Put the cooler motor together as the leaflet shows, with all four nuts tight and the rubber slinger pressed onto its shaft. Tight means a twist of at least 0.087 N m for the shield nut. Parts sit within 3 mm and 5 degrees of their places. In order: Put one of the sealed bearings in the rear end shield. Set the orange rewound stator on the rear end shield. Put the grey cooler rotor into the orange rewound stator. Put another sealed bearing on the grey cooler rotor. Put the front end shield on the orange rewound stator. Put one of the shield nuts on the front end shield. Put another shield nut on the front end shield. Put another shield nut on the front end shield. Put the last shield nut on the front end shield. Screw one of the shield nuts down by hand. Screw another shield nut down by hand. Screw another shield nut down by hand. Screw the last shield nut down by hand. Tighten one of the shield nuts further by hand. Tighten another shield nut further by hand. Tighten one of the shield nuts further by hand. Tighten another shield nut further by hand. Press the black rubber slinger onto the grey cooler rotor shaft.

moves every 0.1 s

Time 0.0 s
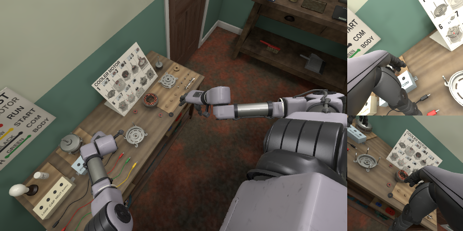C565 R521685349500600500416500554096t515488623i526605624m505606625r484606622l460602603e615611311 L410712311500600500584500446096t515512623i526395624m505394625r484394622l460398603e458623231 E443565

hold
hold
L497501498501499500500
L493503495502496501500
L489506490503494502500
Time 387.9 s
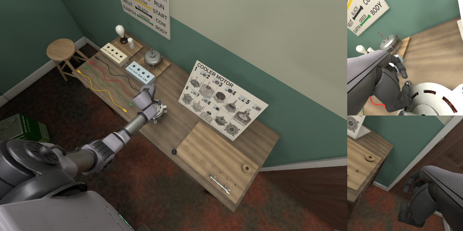C569 R600685188499600500575501566008t515530609i522563609m505543574r489540566l473538559e551603104 L471716366501600508495508400006t516469608i522438610m505457574r489460566l473463559e434646268 E540569

L500501499500488500500t500501501
L500500499500485501500
L500500499500484501500
L501499499500484500500
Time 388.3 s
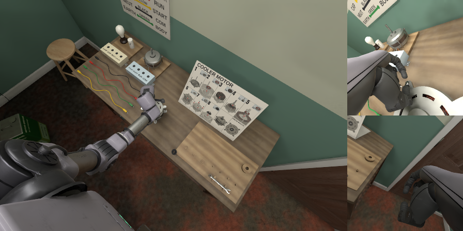C569 R600685188499600500575501566008t515530609i522563609m505543574r489540566l473538559e551603104 L470716365499600507514508401007t516469608i522438610m505457574r489460566l473463559e438646268 E540569

L500498499501485500500
L500499500501491500500
L500500500500497500500
hold
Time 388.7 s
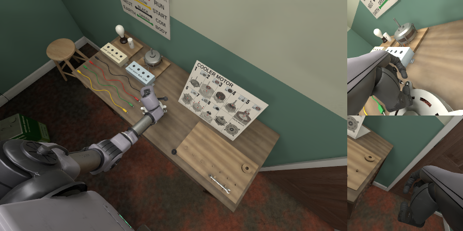C569 R600684188499600500575501566008t515530609i522563609m505543574r489540566l473538559e551603104 L470715365498600508528508404007t516469609i522438610m505457574r489460566l473463559e441646268 E540569

hold
L501502500500507500500
L501503500500513500500
L500503500500510500500
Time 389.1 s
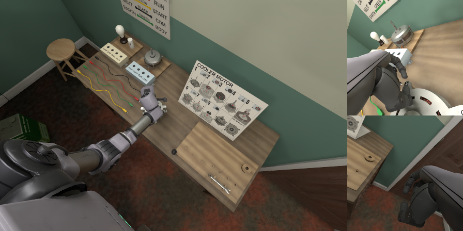C569 R600685188499600500575501566008t515530609i522563609m505543574r489540566l473538559e551603104 L471716365498600508519508402007t516469608i522438610m505457574r489460566l473463559e439646268 E540569

hold
L500502500500501500500
Lt500497501i500504500
Lt500496501i500505500
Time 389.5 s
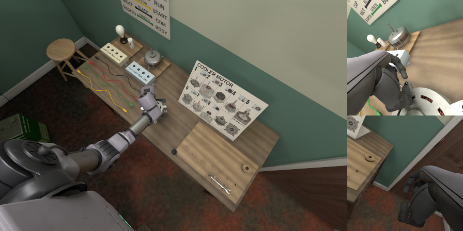C569 R600685188499600500575501566008t515530609i522563609m505543574r489540566l473538559e551603104 L471716366499600508515508402005t516468608i522440610m505457574r489460566l473463559e439646268 E540569

L499502499i500505500
Lt500497501i500505500
Lt500503500i500505499
Li500505499
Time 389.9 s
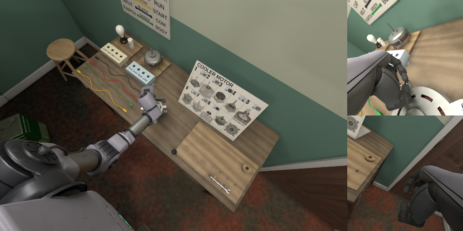C569 R600685188499600500575501566008t515530609i522563609m505543574r489540566l473538559e551603104 L471716365499600508515508402000t516466608i522446610m505457574r489460566l473463559e438646268 E540569

Li500505499
Lt501492498i500507496m500500499r500500499l500500499
Lt502482493i499513491m500500497r500500497l500500497
Lt503476488i499518486
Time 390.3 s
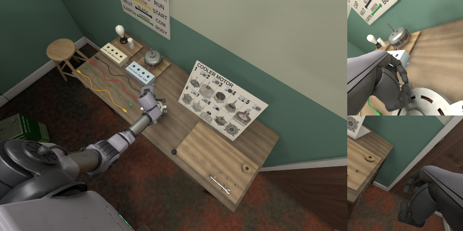C569 R600685188499600500575501566008t515530609i522563609m505543574r489540566l473538559e551603104 L471716366499600508515508402000t515465607i521449608m505457572r489460564l473463557e438646268 E540569

L499502499m500500497r500500497
Li499517488m500500497r500500497l500500498
L499504499500503501500i499518487m500500497l500500498
L499504500500509501500m500500497r500500497l500500498
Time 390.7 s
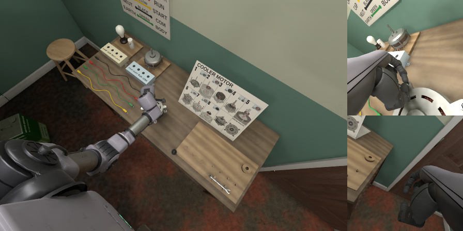C569 R600685188499600500575501566008t515530609i522563609m505543574r489540566l473538559e550603104 L471715366499600508512508401000t514463607i521449609m505457569r489460561l473463555e438646267 E540569

L499505500500513500500i499518486m500500497r500500497l500499498
L499505500500514500500
L499505500500514500500t504480489m500500497r500499498l500499498
L500505500500514500500
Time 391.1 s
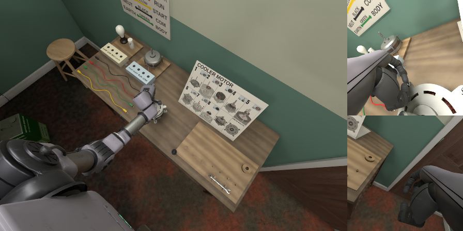C569 R600685188499600500575501566008t515530609i522563609m505543574r489540566l473538559e551603104 L471715366501600509492509401000t515463607i521449609m505457565r488460558l473461553e434646267 E540569

L500505500500514501500
L500505500500515501500m500499498r500499499l500499499
L500505500499512500500
hold
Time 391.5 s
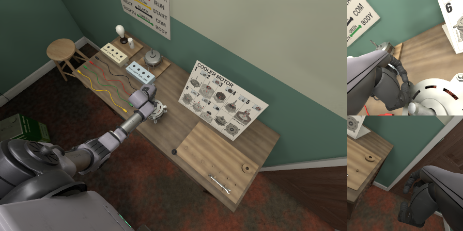C569 R600685188499600500575501566008t515530609i522563609m505543574r489540566l473538559e551603104 L471715366502600508475508404000t516463607i521449609m505456563r488458557l472461552e430646268 E540569

Lm500499499r500499499l500499499
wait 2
Lt501489495i499510493
Lt500499500i500501500
Lt500501500i500499500r500501501l500501501
hold
Lt500501501i500498501
Lt500502501i500497501
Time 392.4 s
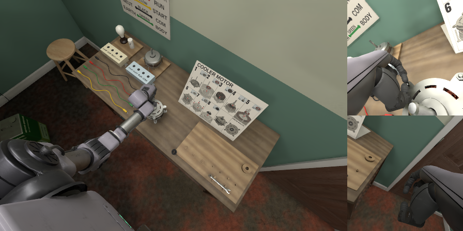C569 R600685188499600500575501566008t515530609i522563609m505543574r489540566l473538559e551603104 L471715366502600508474508404000t516465606i521449608m505455562r488458557l472461552e430646269 E540569

Lt500506502i501493502m500501501
Lt500509503i501486502m500501505r500501504l500501503
Lt499511504i501488502m500502507r500501505l500501505
Li500494501m500502507r500501506
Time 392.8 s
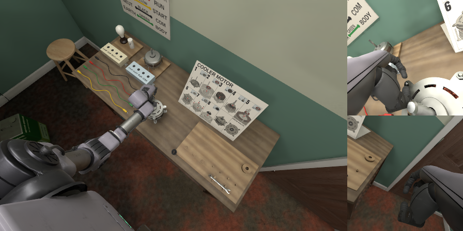C569 R600685188499600500575501566008t515530609i522563609m505543574r489540566l473538559e551603104 L471716366502600507474508404011t516472608i522437609m505457568r489460561l473462555e430646269 E540569

L500499499501496500500t500503502m500500506r500500505l500501505
L500497499501489500500t500499501i500501500m500499505r500500504
L500493498500482500500t500497500
L500486500500478500500t500497500
